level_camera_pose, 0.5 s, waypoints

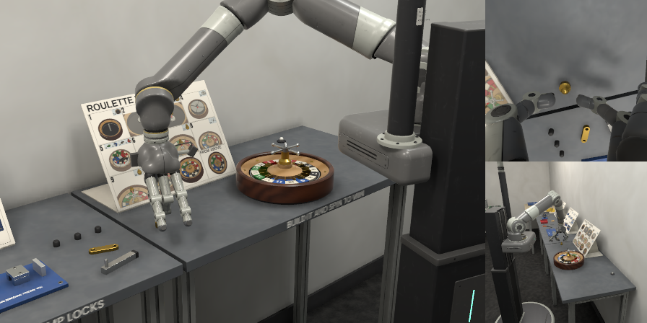R -203 650 1422, 0 100 -1, 40 -2 -92, 34, tips 0 -30 158, 30 124 157, 0 27 160, -30 123 159. Base. Camera 701, 0 35 94, 100 0 0
R449663605500600499540498408034t500500500i500500500m500500500r500500500 B500500500

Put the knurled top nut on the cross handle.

R449674606500600498540498408035m500501500r500502498
